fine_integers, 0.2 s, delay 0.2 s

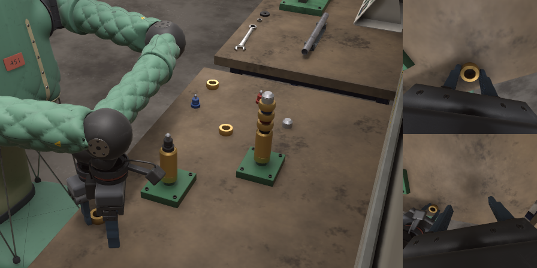R 891 -501 172, 0 0 -100, 56 -83 0, 82. L 728 -371 14, 0 0 -100, -45 -89 0, 42. Camera 1404 -1092 914, -40 72 -57, 87 50 2
89066,-50133,17209,30038,9112,12,8202,72757,-37102,1441,-30556,7213,-29,4188

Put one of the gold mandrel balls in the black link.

89063,-50137,17211,30039,9123,25,8202,73920,-34699,8135,-30558,7211,-43,3193
